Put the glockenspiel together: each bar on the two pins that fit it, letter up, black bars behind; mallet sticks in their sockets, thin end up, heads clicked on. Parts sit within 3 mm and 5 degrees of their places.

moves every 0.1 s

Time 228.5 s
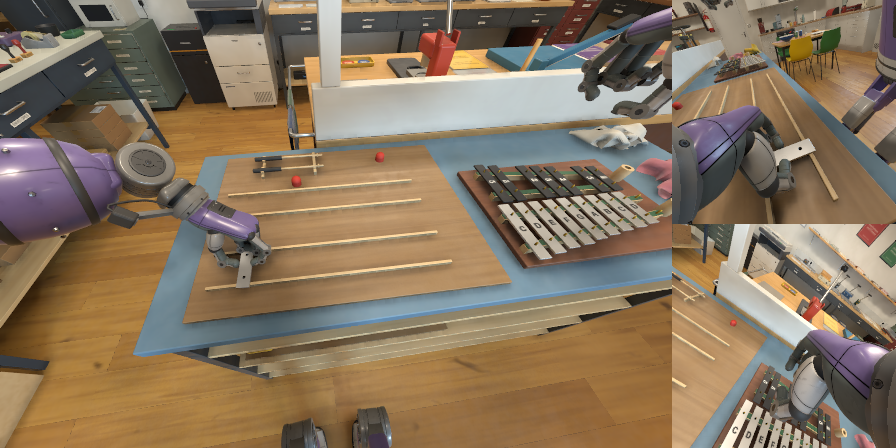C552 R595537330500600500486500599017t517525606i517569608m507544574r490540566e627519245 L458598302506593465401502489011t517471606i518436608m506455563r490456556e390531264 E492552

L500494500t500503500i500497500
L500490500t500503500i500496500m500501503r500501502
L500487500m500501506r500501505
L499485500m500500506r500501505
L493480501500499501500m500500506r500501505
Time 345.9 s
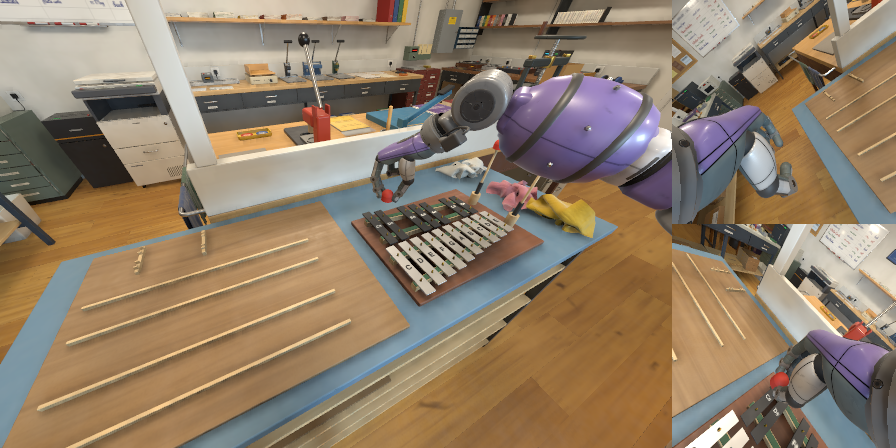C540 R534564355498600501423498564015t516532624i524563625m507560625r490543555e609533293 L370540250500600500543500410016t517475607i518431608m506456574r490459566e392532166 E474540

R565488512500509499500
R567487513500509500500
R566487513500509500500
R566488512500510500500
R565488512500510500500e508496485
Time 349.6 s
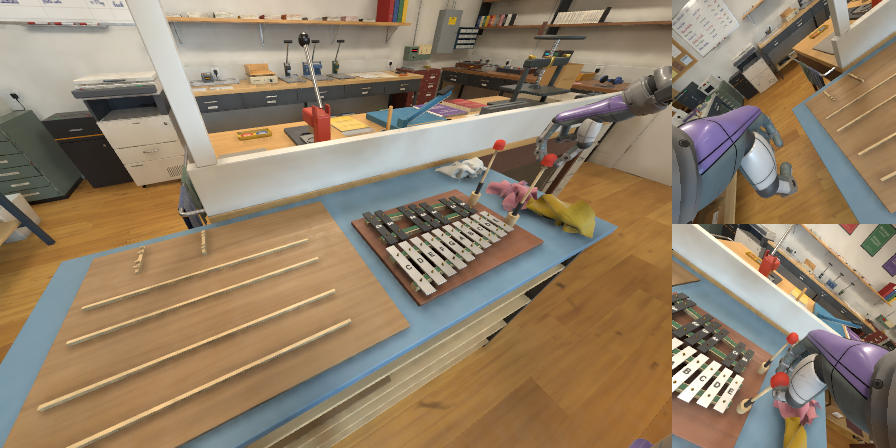C540 R625553372500600503458497591015t516532624i524563625m507560625r490543555e615528285 L370540250500600500543500410016t517475607i518431608m506456574r490459566e392532166 E474540

R500509501
R500510501
R500509501
hold
R501506501
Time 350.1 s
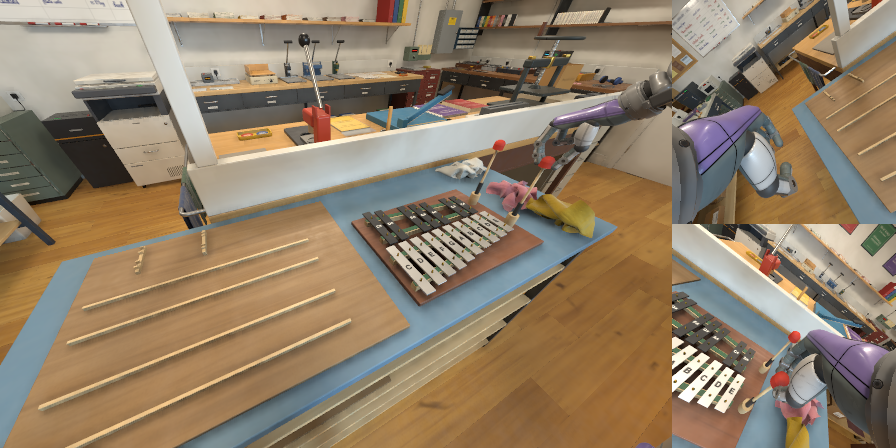C540 R625555372499600503458497591014t515532624i524563625m507559624r490543555e615528284 L370541250500600500543500410016t517475607i518431608m506456574r490459566e392532166 E474540

R501504501
R501500501
R501497501
R500494500
R500493500
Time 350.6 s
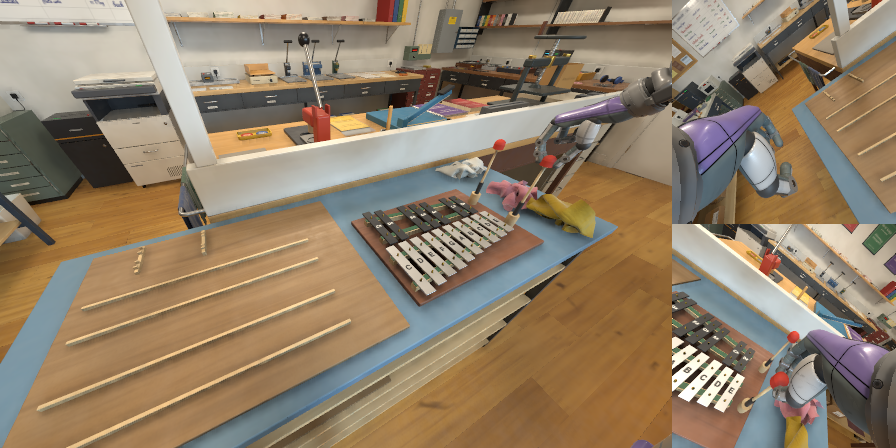C540 R625554372499600502458498591014t515532624i524563625m507559625r490543555e615528285 L370540250500600500543500410016t517475607i518431608m506456574r490459566e392532166 E474540

hold
hold
hold
R500503500
R500505500
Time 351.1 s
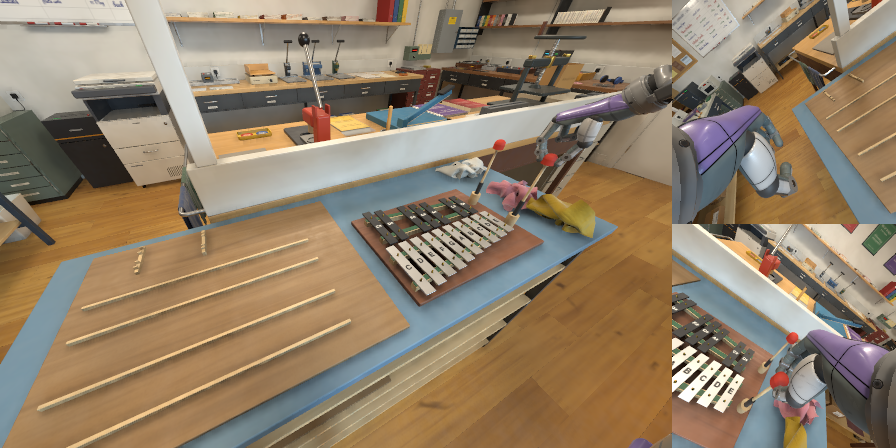C540 R625553372500600502458498591014t515532624i524563625m507559625r490543555e614528286 L370540250500600500543500410016t517475607i518431608m506456574r490459566e392532166 E474540

R500505500
hold
hold
hold
Rt501514496i499494499m499494498
Rt500499500i500499500m500499500
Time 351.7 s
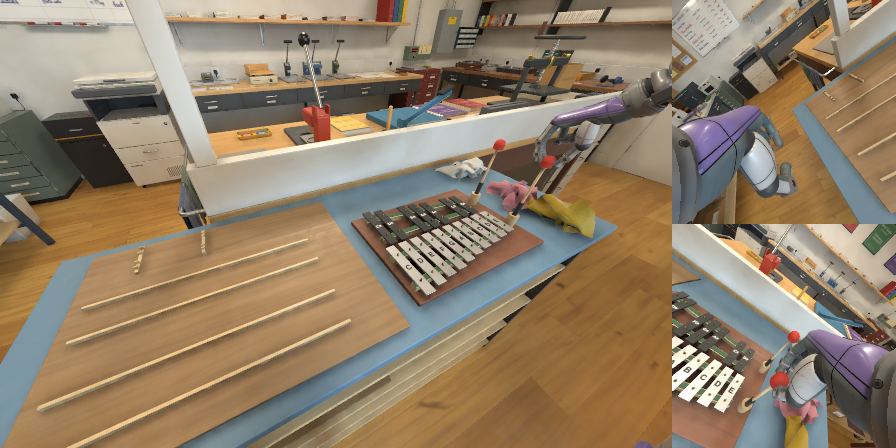C540 R625554372500600502458498591015t515531624i524563625m507559625r490543555e615528285 L370540250500600500543500410016t517475607i518431608m506456574r490459566e392532166 E474540

Ri500501500m500501500
Rt500499500i500501500m500502500
Rt500499500i500502500m500502500
Rt500498500i500503500m500503500
Rt500492500i500509500m500510500r500499504
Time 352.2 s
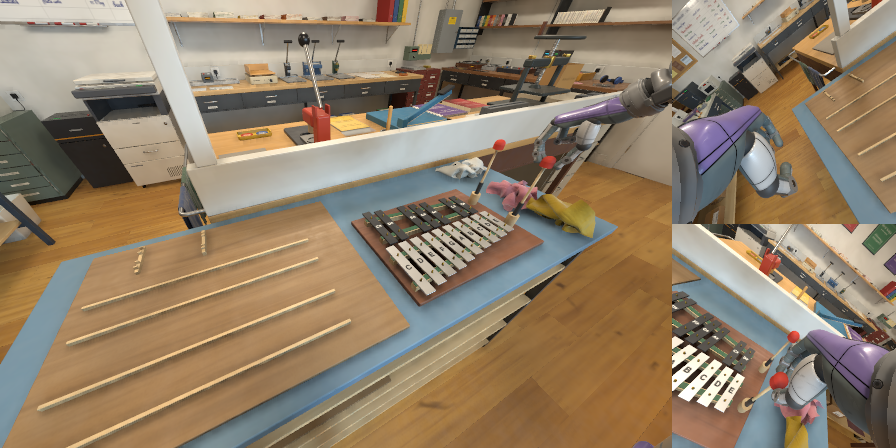C540 R625554372500600502458498591022t515527624i524567625m507563625r490543555e615528285 L370540250500600500543500410016t517475607i518431608m506456574r490459566e392532166 E474540

Rt500491500i500509500m500511500r500499505
Rt500494500i499506500r500499505
Ri499501500r500499506
Rr500499505
Rm499501500r500499504
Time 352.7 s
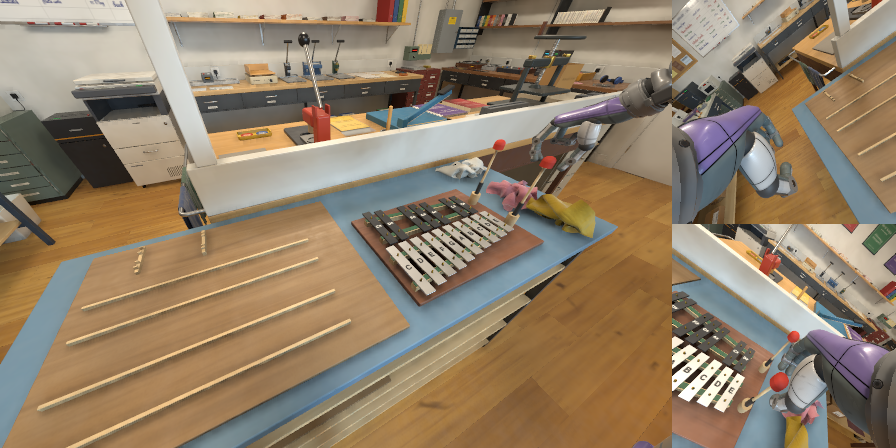C540 R625554372500600502458498591038t515520624i523574625m507573625r490541564e615528285 L370540250500600500543500410016t517475607i518431608m506456574r490459566e392532166 E474540

R500497500
R500491500
R500485500
R499481500
R502479499
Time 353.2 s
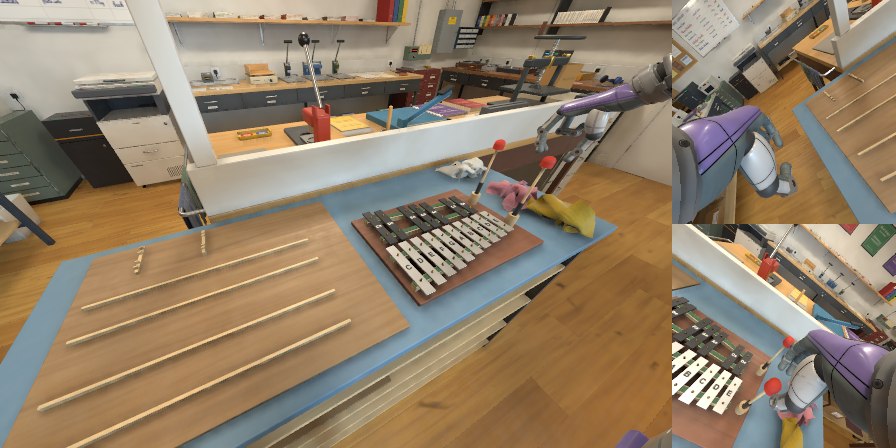C540 R625548372499600502458498591039t515520624i523573625m506574625r490540566e613528288 L370540250500600500543500410016t517475607i518431608m506456574r490459566e392532166 E474540

R509478497
R515481495500506500500
R520485493500517500500
R527490490500526500500
R535491488500530500500
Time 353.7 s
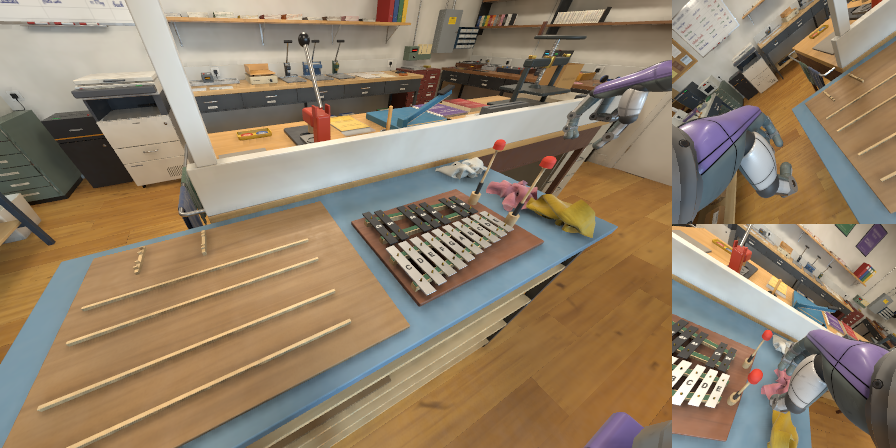C540 R635540369500600502483498598039t515520624i523573625m506574625r490540566e613526288 L370540250500600500543500410016t517475607i518431608m506456574r490459566e392532166 E474540

R537492487500531501500
R534493489500530501500
R529495490500525500500
R524496492500517500500
R517497494500509500500
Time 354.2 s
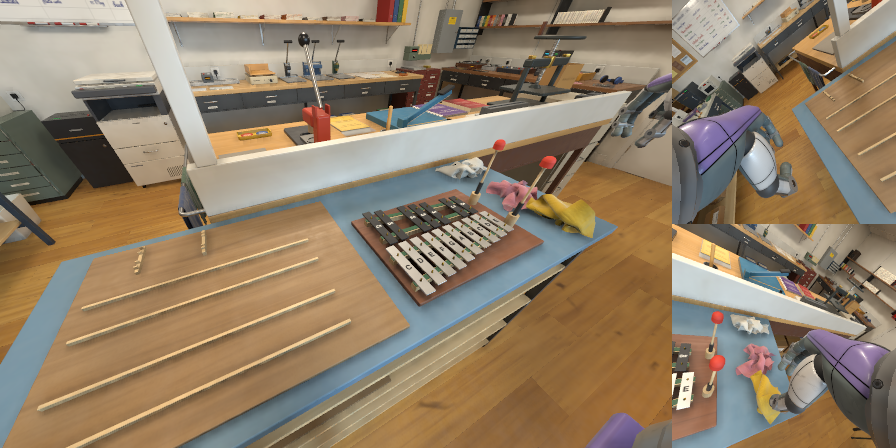C540 R651537363499600503525498597039t515520624i523573625m506574625r490540566e616526283 L370540250500600500543500410016t517475607i518431608m506456574r490459566e392532166 E474540

hold
hold
hold
hold
hold
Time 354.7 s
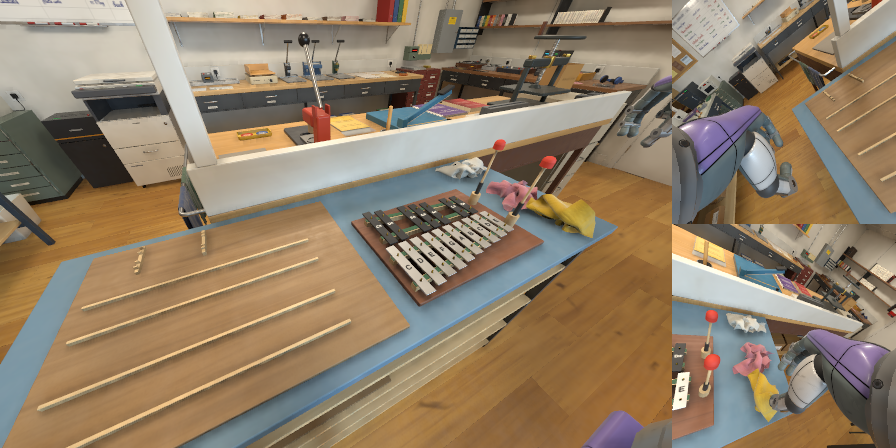C540 R652536363499600503526498596039t515520624i523573625m506574625r490540566e616526283 L370540250500600500543500410016t517475607i518431608m506456574r490459566e392532166 E474540

hold
hold
hold
hold
hold
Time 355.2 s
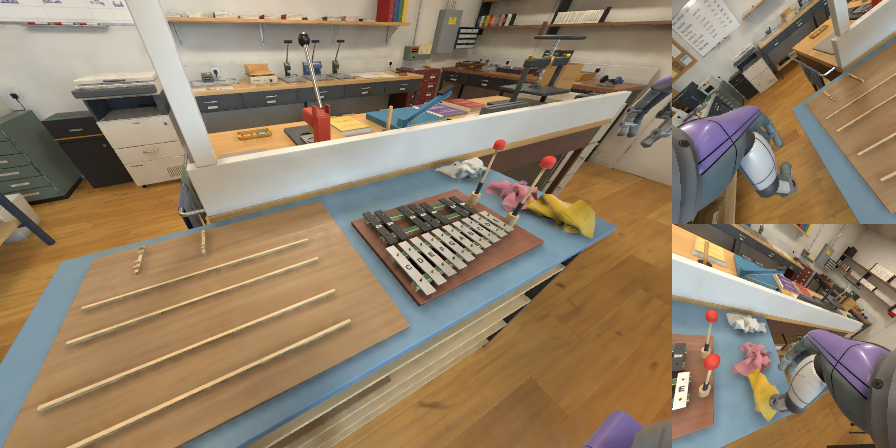C540 R652536363499600502526498596039t515520624i523573625m506574625r490540566e616526283 L370540250500600500543500410016t517475607i518431608m506456574r490459566e392532166 E474540

done
